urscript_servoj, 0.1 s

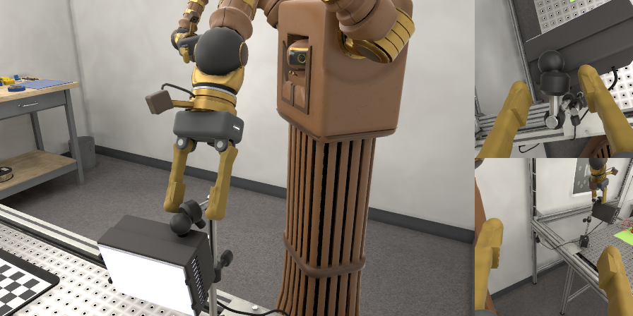R joints 138 30 15 116 -125 66 -135, 383 -74 433, -17 98 -9, 97 15 -19, 100. L joints 127 6 -39 89 36 -18 168, 525 568 305, 28 42 -86, 69 -71 -12, 52. Torso joints 624. Camera 588 1016 543, -24 -90 -36, -96 26 0
servoj([2.4063, 0.5273, 0.2578, 2.0284, -2.1848, 1.1478, -2.3505]) # right
rq_move(0) # right
servoj([2.2237, 0.1046, -0.6758, 1.5484, 0.6298, -0.3228, 2.9235]) # left
rq_move(123) # left
set_torso([0.624])

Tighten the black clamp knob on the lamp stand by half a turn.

servoj([2.4074, 0.5283, 0.2572, 2.0316, -2.1849, 1.1464, -2.3528]) # right
servoj([2.3387, 0.0815, -0.5970, 1.7658, 0.7347, -0.0675, 2.8032]) # left
